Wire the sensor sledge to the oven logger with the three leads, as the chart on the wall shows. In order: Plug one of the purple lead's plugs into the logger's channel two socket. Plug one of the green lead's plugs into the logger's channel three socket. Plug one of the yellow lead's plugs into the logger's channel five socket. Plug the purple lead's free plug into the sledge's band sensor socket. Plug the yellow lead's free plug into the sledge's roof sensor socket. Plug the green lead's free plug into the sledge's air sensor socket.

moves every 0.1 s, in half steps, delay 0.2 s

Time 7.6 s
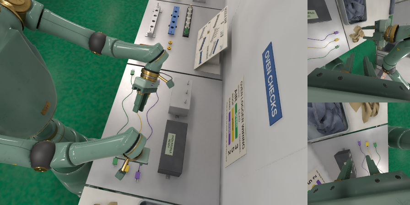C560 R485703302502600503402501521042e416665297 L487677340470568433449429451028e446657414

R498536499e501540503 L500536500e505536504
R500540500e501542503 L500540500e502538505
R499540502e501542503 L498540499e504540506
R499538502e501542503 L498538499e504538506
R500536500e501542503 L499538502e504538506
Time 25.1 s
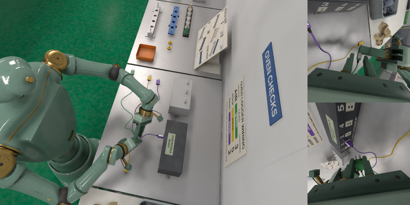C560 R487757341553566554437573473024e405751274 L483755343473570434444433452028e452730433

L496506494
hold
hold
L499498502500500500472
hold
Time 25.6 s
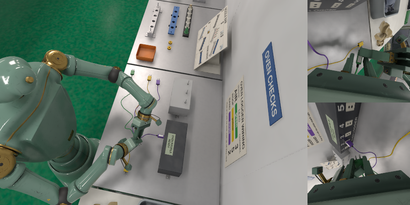C560 R487757341553566554437573473024e406751274 L482758340473570434444433452028e451732431

hold
hold
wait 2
R498498499500500500518
hold
hold
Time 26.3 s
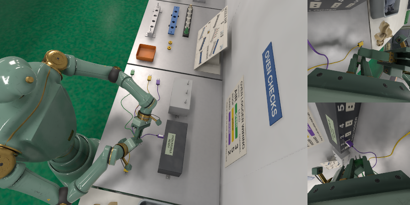C560 R487757341553566554437573473024e405751274 L482758340473570434444433452012e451732431

R500500500
R492490494
R476470480499502502500
R468468469497506510500 L505502498503496495500
R474484467494514517500 L518510500509490491500
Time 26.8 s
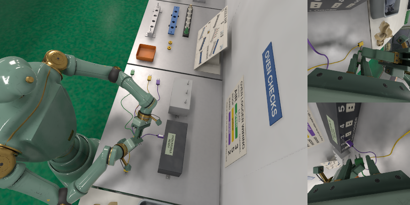C560 R486756340552566554437573473042e405751273 L482758340473570434444433452012e451732431

R480502468491518522500 L526516501513484486500
R483512467491520524500 L526516501518478482500
R483518467489520523500 L524514501519476478500
R483520467489520523500e512488494 L524514501519476478500e500502496
R483520467491520524500 L523514502519476478500
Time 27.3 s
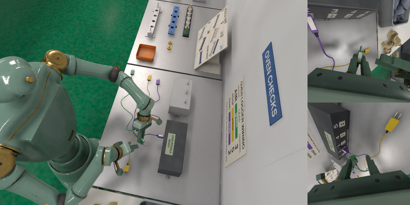C560 R479754330547578542422559479042e407747267 L488762340491579440445446437012e452731431

R484522468491520524500 L522514504519476478500
R486522469491520524500 L522514506519476480500
R485522471491520524500 L520516505520476481500
R485522471489520523500 L520516505521476479500
R485522471489520523500 L520514505519476478500
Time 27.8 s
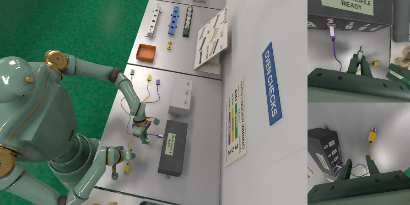C560 R475760322535590526408538491042e410743265 L496767341519588457453470417012e452731430

R484524472491520524500 L517514506519476478500
R486524473491520524500 L515516505519476478500
R485526475491520524500 L518524504518478482500
R486528478491520522500 L522536500513484486500
R491530482492518521500 L530534497508490493500
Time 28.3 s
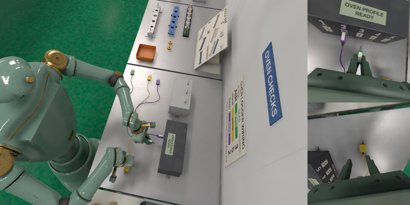C560 R472767314517598511402516508042e414737262 L502772343544588481471494405012e453731423

R493534488491514518500e507502512 L537522493
R495526493495508511500 L528510493
R496512498497504505500 L511502496
hold
hold
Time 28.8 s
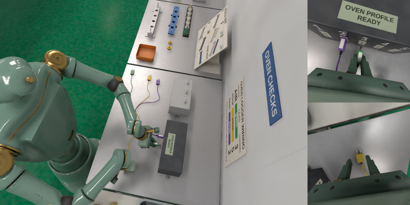C560 R470775310502600504402501520042e416736264 L510779342549586489477501403012e453732415

hold
R498518499501500498500 L504500500
R497536501 L509500500
R497542501 L511498501
R500538500 L512498499
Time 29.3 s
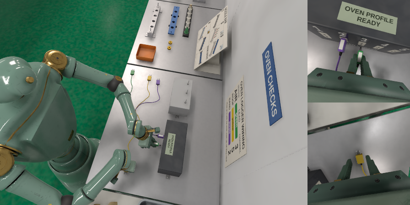C560 R469778310502600504402501520042e416737264 L511779342549586489477500403012e453732415

R500528500 L512498497
R498520499 L513498500
R500510500 L509500500
L506500501501500498500
hold
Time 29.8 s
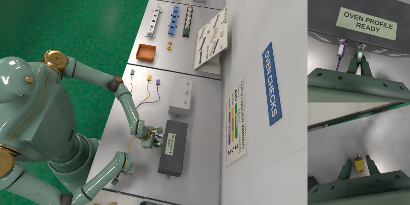C560 R469786310502600504402501520042e413742266 L514779342549587488476500403012e454731414

hold
L509500500
L516498499
L521498499
L521498499
L515500501
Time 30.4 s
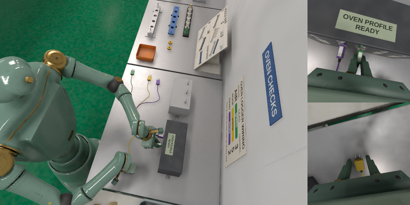C560 R469786310502600504402502520042e413742267 L515779342549586489476501403012e454730412

hold
L515498501
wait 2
L508498502
R502502501500500500460 L503498504499500497516
R502500501500500500460 L501498503
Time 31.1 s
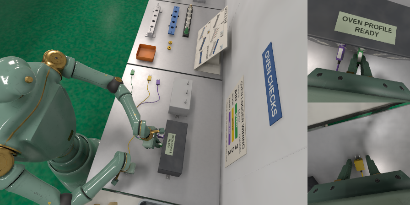C560 R469786310502600504402502520042e412742267 L516779341548587489476501403012e454730412

R499498502500500500460
R497498501500500500490
R498496499501500498490 L495494502
R500476500502498496490 L482472505499500502500
R503456504503494495500 L470448508496504503500
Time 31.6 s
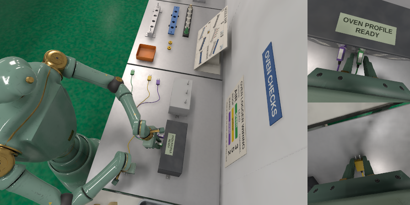C560 R469786310502600504402501520024e413742267 L516779342549586488476501403028e454730413

R505452503504488487500e497494488 L468448507490512511500
R508456506508482479500 L472460507485518517500
R512464517509480478500 L479466512481522520500
R517466524509480476500 L481466522481524522500
R520470532511478477500 L482470529481524522500
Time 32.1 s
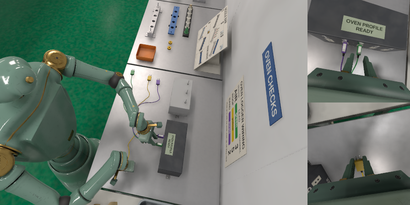C560 R470778311510599507401509514024e412741263 L510769343544588481470494405028e455728420

R524472534511478477500 L483472532481522522500
R525474532509480476500 L483474532481522522500
R524476534509480476500 L481474531481524522500
R523476535509478476500 L476472526479524521500
R522474537509478476500e492516516 L472468517480522519500
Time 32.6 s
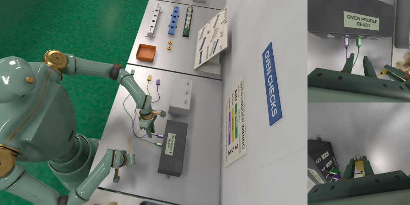C560 R476769318529593521405530496024e410744265 L504761349520589458455470416028e454726433

R523476535509480476500 L468468498481522520500
R523476535511480477500 L465472481481524522500
R521476535511480477500 L462478468481524522500
R521478535509480476500 L464486465481522520500
R521478535509480476500 L468498465484518515500
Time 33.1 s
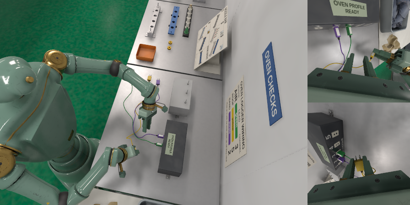C560 R483762329544581538418554480024e408747269 L495752351490579439446444437028e453725437

R519478534510480478500 L472508466488512512500
R510486520507488486500 L484508479495506506500
hold
hold
L499498502500500500500
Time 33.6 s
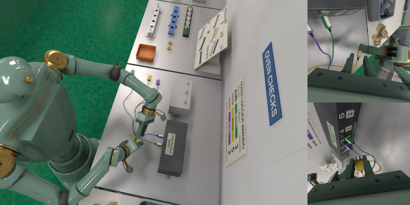C560 R488757337550569552434569472024e408748271 L487751343471568433446430453028e454728431

hold
L498502499
L491512491
R500498500 L484520483
L484522479
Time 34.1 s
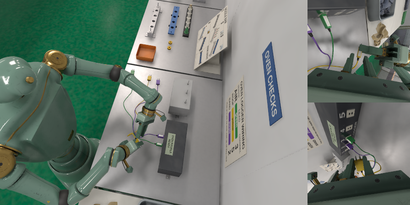C560 R488757337551568553435570472024e407749271 L487751343471568433446430453028e454728431

L487520481
L490516484
L494510490
L496504494
hold
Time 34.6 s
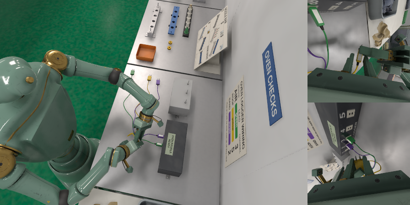C560 R488757337551568553435570472024e408749271 L483757338471568433446430453028e452731428

hold
L500498500500500500472
hold
hold
hold
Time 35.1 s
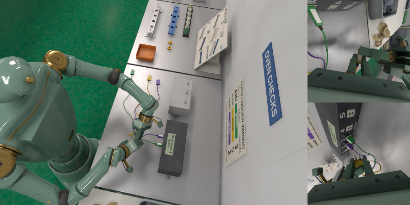C560 R488757337551568553435570472024e408749271 L483758337471568433446430453014e452732428

hold
hold
R498500499500500500518
hold
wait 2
R493492497
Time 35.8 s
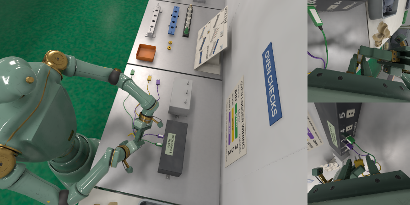C560 R488757337551568553435570473042e407749271 L483758337471568433446430453012e452732427

R485478486
R473470474 L501502494502498496500
R466472466499502502500 L504508482506492492500
R464482456497502505500e480494464 L507510472513486486500
R466492446497502505500 L511512472517480484500
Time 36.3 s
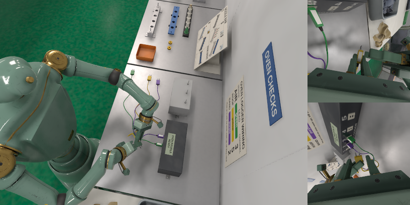C560 R484753333551568552434570473042e406748267 L484758336473569433445432451012e452732427

R468500442497504505500 L512512475518478482500
R470502443497504505500 L509512476517478479500
R468502442499504506500 L509512476517478479500
R467502444499504506500e462492459 L510510478519478480500
R467502444498504504500e460492463 L510510478519478480500
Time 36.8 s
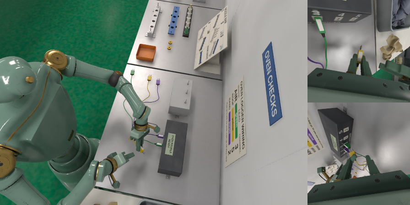C560 R476751320550571549431567473042e399746255 L487762329495581442446448433012e453731423

R470504448498504504500e460488463 L510512478519478480500
R473504454498502504500e465486467 L510512478519478480500
R478502463e470490474 L511514481519478480500
R487504476499500502500 L512514484519478480500
R495500491 L514514485519478480500
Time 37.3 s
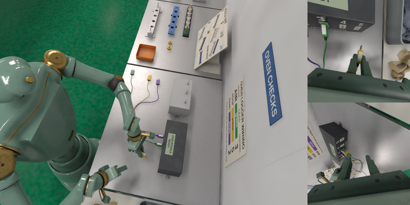C560 R467752304549574547427564475042e388743244 L492767323524589461456474414012e455729414

R498500499 L512518488519478480500
L512520493519478480500
L519526493514482485500
L528536493510490489500
L533534496505494494500
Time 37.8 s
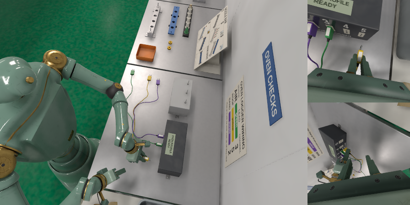C560 R466752302548574546427563475042e385742242 L496772320546587484473496404012e454728401

L534520494
L525508494
L512502499
hold
hold
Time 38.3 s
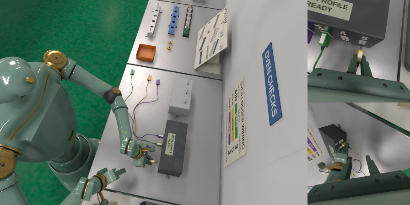C560 R466752302548574546427563475042e385742242 L505779318550586489477501403012e453727393

hold
L503500499
L508500497
L511498496
L511498496
L512500497
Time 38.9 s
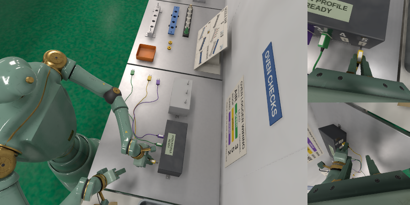C560 R466752302548574546427563475042e385742242 L506779318550586489477501403012e453727393

L514500498
L510498498
L505498498
hold
hold
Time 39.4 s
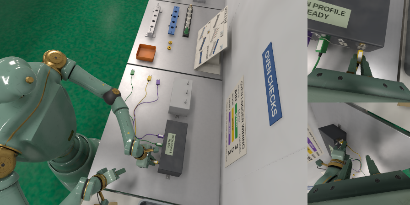C560 R466752302548574546427563475042e385742242 L508779317549586489477500403012e453726391

L508498497
L515498496
L520498496
L520500496
L515500496
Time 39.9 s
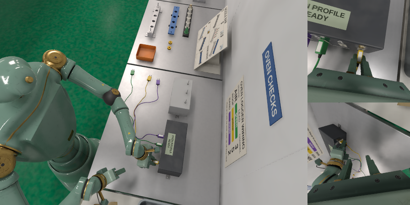C560 R466752302549574546427564475042e385742242 L509779317549587489477501403012e452725390

hold
hold
L507500499
L502500501499500497516
hold
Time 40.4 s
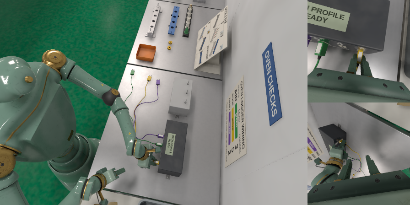C560 R466752302549574546427564475042e385742242 L510779317549587489477501403012e452724389

hold
hold
R499498502498500499486 L496496500
R501502507486494498500 L488482503
R502504514474486494500 L480466506502502501500
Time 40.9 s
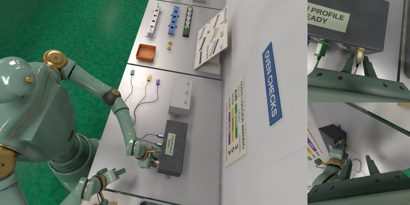C560 R466752302549574546427563475042e385742242 L511779317550586489477501403028e453725389

R502502519468484493500 L480464506504508502500e512488517
R500502518466484492500 L483470503505516504514
R503502517466484492500 L487476505506520505500
R505502518468484493500 L488480507506522505500
R503502517468482493500 L488486512508522506500
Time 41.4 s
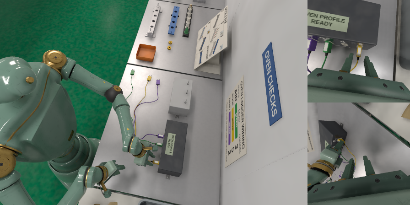C560 R467754305548582532435558450028e393740244 L506771318547587487468503405042e455723393

R503502517468482493500e531498524 L490490515508522506500
R503502517468484493500 L492492516508524506500
R502502519469484491500 L493492519508524506500
R501502521469484491500 L492494521508522506500
R502502519468484493500 L492494521506522505500
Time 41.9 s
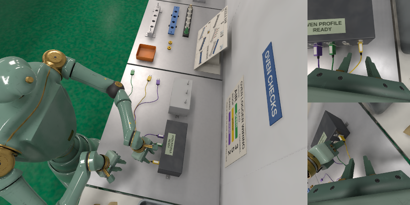C560 R468754309550585515448543427028e402739250 L503769321540590484450507414042e457721398

R505500518468484493500 L493494519506522505500
R504498520466484492500 L494494517508522506500
R504498520466484492500 L494494517508524506500
R505498518468484493500 L495494520508522506500
R504500520468484493500 L494494522508522506500
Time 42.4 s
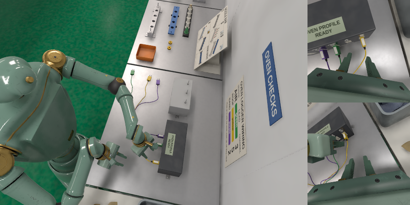C560 R469755315556583495465518408028e410737257 L501767327530594483430509429042e458720404

R504500520469482491500 L495496520508522506500
R505500518468482493500 L495496520508522506500
R505498518468484493500 L494496522506524505500
R503498521469484491500 L494496522506524505500
R505498522469484491500 L493496519508522506500
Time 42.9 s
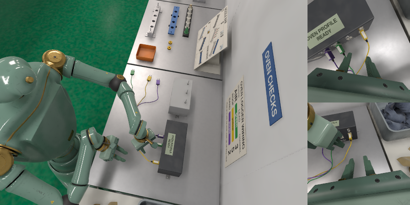C560 R471755320564574480481489402028e416736265 L499766333521596484416510447042e459719407

R504496520468484493500 L495494520508522506500
R504496520468484493500 L497496521508522506500
R504498520468484493500 L497496521508522506500
R505498522468482493500 L495496520508522506500
R505498522468482493500 L494498522508522506500
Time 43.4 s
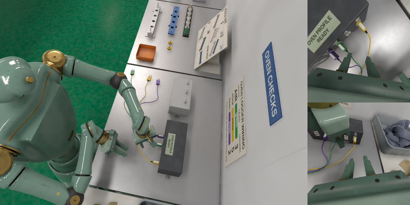C560 R472754325573561469494460408028e421735272 L497765339512598487406508468042e460717410

R505498522469484491500 L494498522507524503500
R507496523469484491500 L494498522507524503500
R505496522468484493500 L494496522508522506500
R505496522468484493500 L494494522508522506500
R505498522468482493500 L496494522508522506500
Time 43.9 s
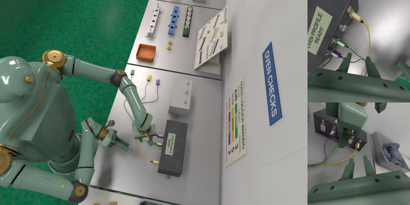C560 R474753331581546465503436423028e425732278 L496765344506599492401505488042e461716413

R502498523470482494500 L496496522508522506500
R501496521472484493500 L497498521506522505500
R500498513482490496500 L498498513505514503500
L498498504502504501500
hold
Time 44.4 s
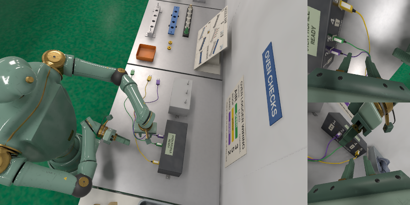C560 R475752337590529467509415449028e430726283 L495764351499600499401499511042e461714414

hold
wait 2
B500501500
B500506500
B500513500
B500519500
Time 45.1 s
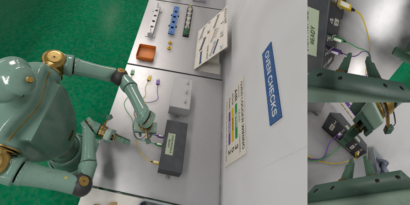C560 R475752337590529467509414449028e430726284 L495763351499600499401499511042e461714414

B499525500
B499531500
B500537500
B499542500
B499546500
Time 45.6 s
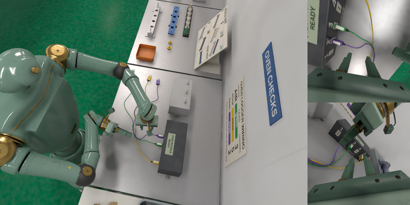C560 R478752349590529467509414449028e432726296 L497763363499600499401499511042e463714426

B499550500
R499498502 B499553500
B499555500
B499557500
B499558500
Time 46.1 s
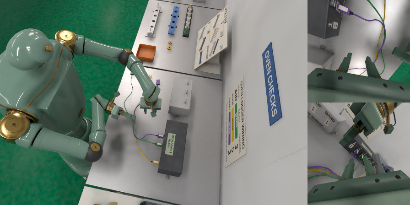C560 R483752375590529467509414449028e437726322 L502763389499600499401499511042e469714452

B499559500
B499557500
B499556500
B499554500
B499551500
